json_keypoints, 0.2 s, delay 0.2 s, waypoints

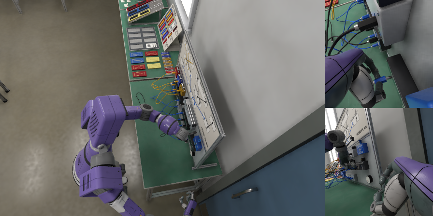R 475 -264 120, -10 86 -50, 80 37 47, 12, tips 18 28 106, 18 66 108, 6 43 74, -10 40 66. L 564 89 147, 31 -34 -89, 7 -93 37, 0, tips 18 -35 106, 20 -56 108, 7 -45 62, -10 -43 56. Base. Camera 167 -446 1576, 17 50 -85, 98 -19 8
{"right": {"points": [487.3, -367.5, 180.0, 462.2, -270.2, 112.4, 487.7, -258.5, 127.3], "thumb": [17.6, 28.0, 106.1], "index": [17.7, 66.2, 107.8], "middle": [6.5, 43.3, 73.8], "ring": [-10.0, 39.9, 66.1]}, "left": {"points": [526.8, 129.8, 253.7, 564.3, 80.0, 150.6, 562.9, 98.9, 143.0], "thumb": [18.0, -34.7, 106.1], "index": [19.7, -55.6, 107.6], "middle": [6.8, -44.7, 62.4], "ring": [-9.9, -43.5, 55.8]}, "base": [0.0, 0.0, 0.000]}

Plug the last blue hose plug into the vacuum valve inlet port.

{"right": {"points": [487.3, -367.5, 179.7, 462.1, -270.3, 112.1, 487.9, -258.4, 127.1], "thumb": [17.6, 27.9, 106.1], "middle": [6.5, 43.2, 73.2], "ring": [-10.0, 39.8, 65.5]}, "left": {"points": [533.2, 129.6, 252.3, 570.7, 79.7, 149.3, 569.3, 98.8, 141.6], "thumb": [20.2, -42.6, 102.0], "index": [19.6, -48.0, 103.6], "middle": [6.8, -44.4, 62.5], "ring": [-9.9, -42.6, 55.7]}, "base": [0.2, 0.5, -0.001]}
